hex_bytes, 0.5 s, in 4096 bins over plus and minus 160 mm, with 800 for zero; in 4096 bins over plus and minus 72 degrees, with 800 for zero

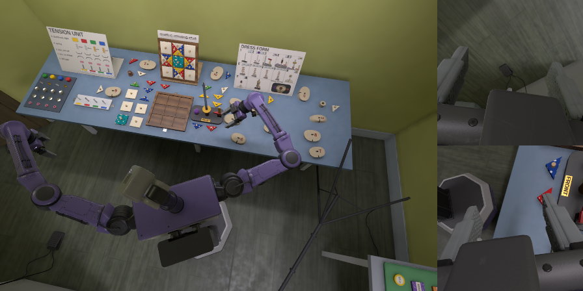R 34 1083 572, -69 71 -16, -22 0 97, 73. L -873 1039 392, 0 100 1, 55 1 -84, 94. Base. Camera 1331, -1 93 36, 100 1 0

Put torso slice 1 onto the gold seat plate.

800800800800800800392800800800800800800000C197FF7FE
